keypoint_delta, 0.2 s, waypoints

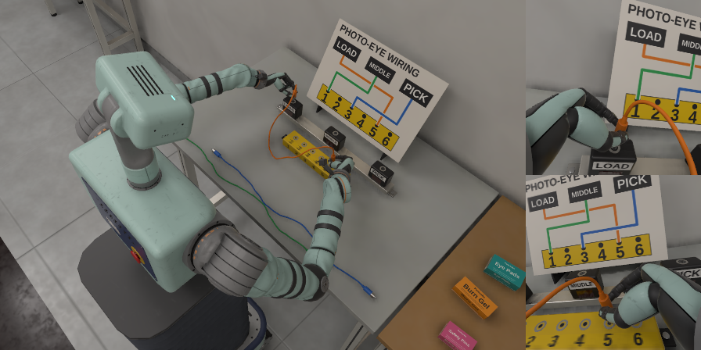R 231 1138 835, -36 57 74, 90 0 44, 3, tips 12 28 104, 13 50 105, 5 38 53. L 107 1094 1088, 72 56 -41, -50 0 -87, 3, tips 13 -28 104, 13 -51 106, 5 -38 53. Base. Camera 1212, 0 83 56, 100 0 0

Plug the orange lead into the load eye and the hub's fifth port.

R502507498497491505489493501t501507498i501494498m500500501 L497505501506495501501495494t501492498i501508498m500500500 B500500500
